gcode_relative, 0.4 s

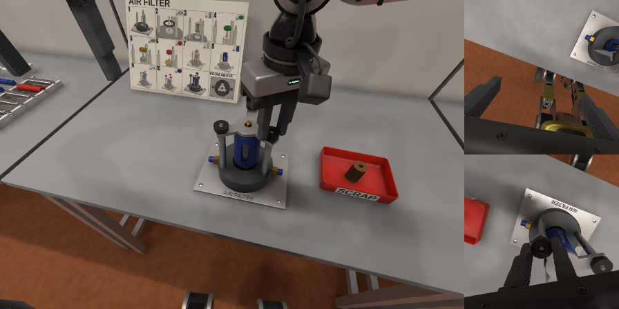R 382 -43 184, 0 0 -100, -43 90 0, 27. L 331 229 314, 0 0 -100, 0 -100 0, 110. Base. Head 5 50. Camera 117 7 425, 64 6 -77, 9 -100 0

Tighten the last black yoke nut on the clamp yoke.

T1 G91 G1 X0.0 Y0.0 Z0.0 A0.0 B0.0 C-34.1 S23.7
